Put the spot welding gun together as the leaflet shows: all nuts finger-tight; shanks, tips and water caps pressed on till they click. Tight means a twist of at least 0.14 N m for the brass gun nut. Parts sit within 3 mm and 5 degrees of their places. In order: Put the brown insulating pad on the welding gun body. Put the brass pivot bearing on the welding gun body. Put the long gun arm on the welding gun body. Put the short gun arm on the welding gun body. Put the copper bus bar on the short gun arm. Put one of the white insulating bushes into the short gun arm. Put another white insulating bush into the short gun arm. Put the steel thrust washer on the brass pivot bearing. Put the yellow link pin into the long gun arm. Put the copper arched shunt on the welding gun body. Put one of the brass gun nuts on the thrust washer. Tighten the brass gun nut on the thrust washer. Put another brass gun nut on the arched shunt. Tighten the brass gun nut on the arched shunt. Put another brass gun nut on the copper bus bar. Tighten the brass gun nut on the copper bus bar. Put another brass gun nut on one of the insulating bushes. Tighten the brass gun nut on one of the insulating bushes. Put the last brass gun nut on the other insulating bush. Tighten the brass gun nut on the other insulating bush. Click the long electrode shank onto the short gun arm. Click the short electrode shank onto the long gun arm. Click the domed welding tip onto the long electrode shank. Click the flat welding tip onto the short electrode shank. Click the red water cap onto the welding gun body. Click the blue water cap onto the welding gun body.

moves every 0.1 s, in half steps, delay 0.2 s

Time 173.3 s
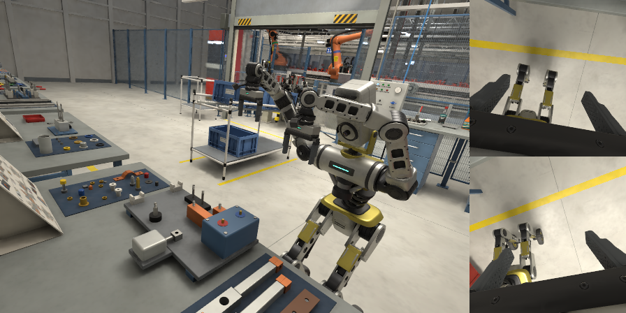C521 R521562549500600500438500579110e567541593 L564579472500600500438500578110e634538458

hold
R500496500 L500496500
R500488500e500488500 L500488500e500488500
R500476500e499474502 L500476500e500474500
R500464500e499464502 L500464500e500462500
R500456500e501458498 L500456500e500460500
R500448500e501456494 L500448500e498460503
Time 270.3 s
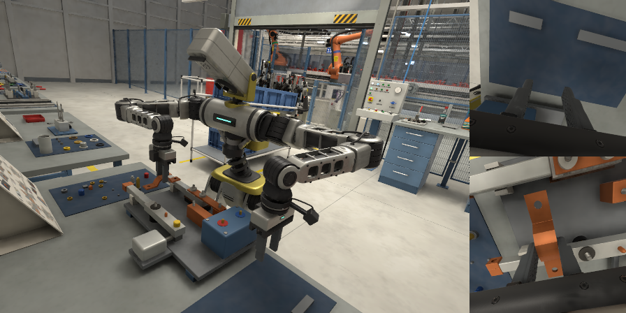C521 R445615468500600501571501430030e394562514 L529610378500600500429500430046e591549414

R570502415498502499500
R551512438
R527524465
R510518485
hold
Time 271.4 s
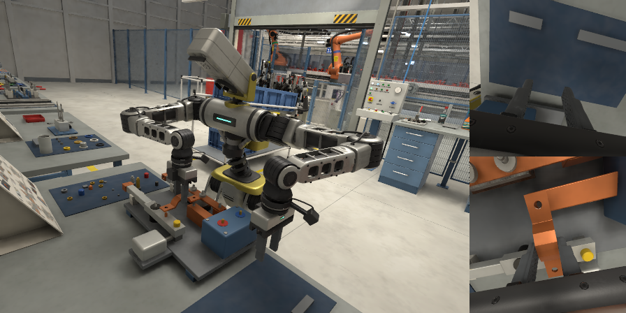C521 R463618446501600500570500429030e408564493 L529610378500600500429500430046e591549414

R498520499
R500522500
R500522500
R500520500
R502512501
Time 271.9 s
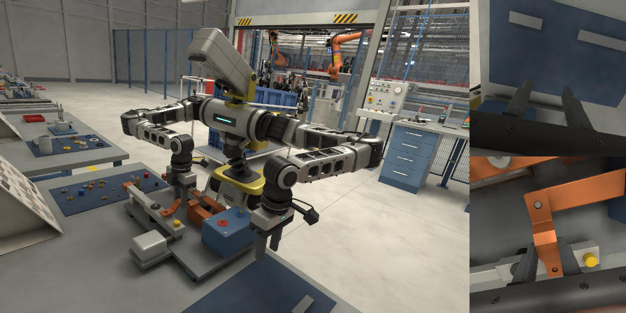C521 R463624446501600500570499429030e408567494 L529610378500600500429500430046e591549414

hold
hold
R500502500502500501512
hold
hold
hold
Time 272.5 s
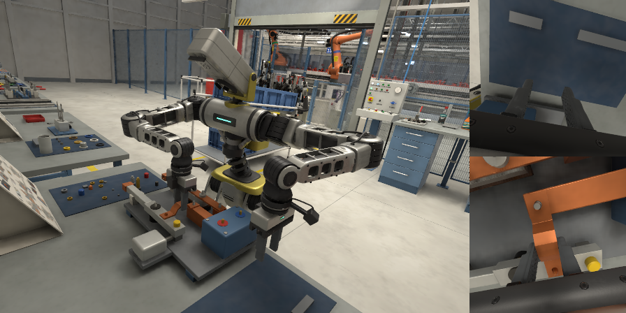C521 R463625446500600501570500429042e409568493 L529610378500600500429500430046e591549414

R500496500
R500474500
R494452500500498500487
R476446506500492500500
R453452515500484500500
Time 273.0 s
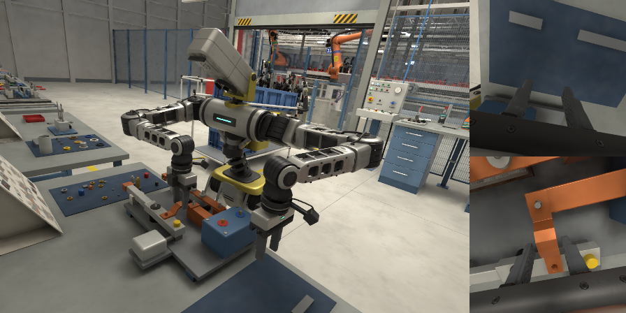C521 R462619446500600500571500430028e408565493 L529610378500600500429500430046e591549414

R418472525500472500500
R390492532500462500500
R378506535500458500500
R377514536500456500500
R379524536500456500500
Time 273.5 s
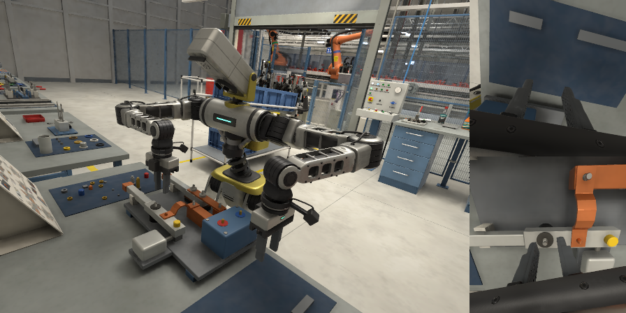C521 R439614453500600500588500452029e395561511 L529610378500600500429500430046e591549414

R381530535500456500500
R381534535500458500500
R381536535502458501500
R381538535502458501500
R381538535500458500500
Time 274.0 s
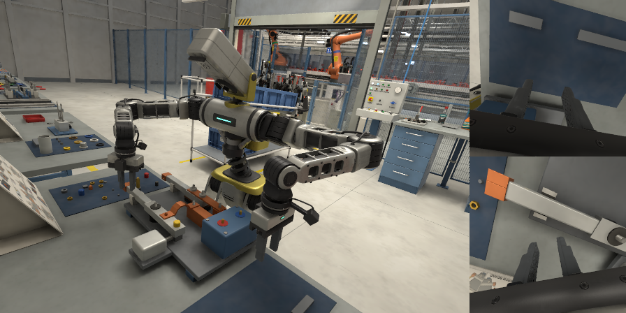C521 R405622464500600500600500491029e388563533 L529610378500600500429500430046e591549414

R381538535500456500500
R382536533499456502500
R382538533499458502500e500502516
R382538533499458502500
R385534533499458502500
